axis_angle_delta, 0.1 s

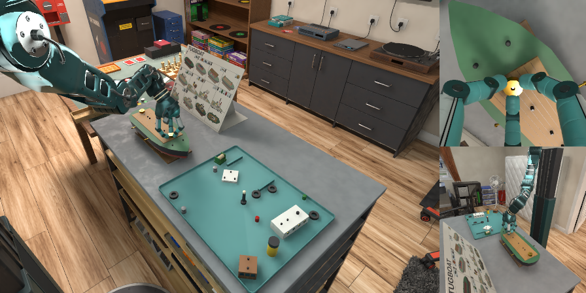R 490 271 936, 1 0 -100, -42 91 0, 18, tips 0 -17 151, 15 9 152, -16 9 152. Base. Camera 42 -527 1586, 52 58 -63, 75 -67 0

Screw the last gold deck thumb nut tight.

position: 0.0 0.0 0.2; rotation: 0.03 -0.96 -0.26 0.1; gripper: 2.0; thumb: 0.0 -0.1 0.0; index: 0.1 0.1 0.0; middle: -0.1 0.1 0.0
base: 0.0 0.0 0.0
